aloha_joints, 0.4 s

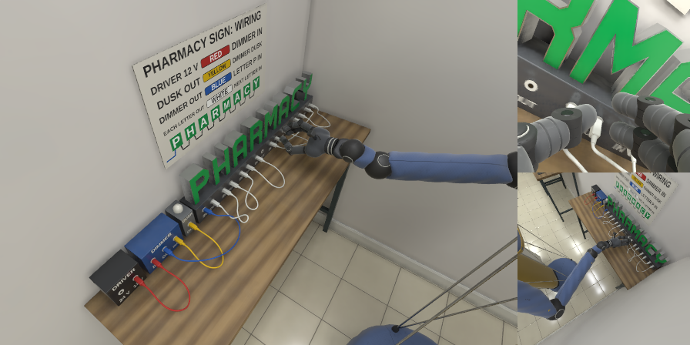R joints -1 29 -26 107 28 -30 82, 813 -309 915, 96 -10 -26, 4 -87 49, 13, tips 0 -18 177, 15 17 178, -15 17 178. Torso joints 880. Base. Camera 427 470 1608, 38 -58 -72, -83 -56 1
[-0.022, 0.508, -0.458, 1.869, 0.481, -0.522, 1.425, 0.08, 0.000, -0.018, 0.177, 0.015, 0.017, 0.178, -0.015, 0.017, 0.178, 0.880, 0.000, 0.000, 0.000]

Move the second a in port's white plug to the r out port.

[-0.031, 0.568, -0.432, 1.835, 0.459, -0.494, 1.436, 0.08, 0.000, -0.019, 0.177, 0.015, 0.017, 0.179, -0.015, 0.017, 0.178, 0.880, 0.000, 0.000, 0.000]
